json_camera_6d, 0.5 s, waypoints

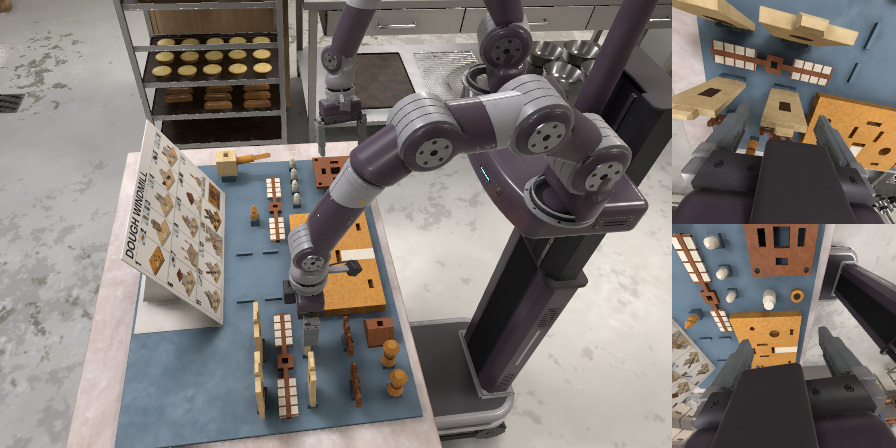R 14 -195 1270, 4 83 55, 95 -20 24, 94. L -57 188 1010, -5 67 74, -15 -74 65, 94. Base. Camera 1914, 5 -67 -74
{"right": {"position": [0.014, -0.195, 1.270], "rotation": [-0.307, -0.514, 0.801, 0.951, -0.200, 0.236], "gripper": 0.094}, "left": {"position": [-0.057, 0.188, 1.010], "rotation": [-0.987, 0.077, -0.139, -0.150, -0.741, 0.654], "gripper": 0.094}, "base": [0.000, 0.000, 0.000]}

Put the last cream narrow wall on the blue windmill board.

{"right": {"position": [0.014, -0.195, 1.270], "rotation": [-0.307, -0.514, 0.801, 0.951, -0.200, 0.236], "gripper": 0.094}, "left": {"position": [-0.038, 0.142, 0.963], "rotation": [-0.987, 0.077, -0.140, -0.151, -0.741, 0.654], "gripper": 0.094}, "base": [0.000, 0.000, 0.000]}
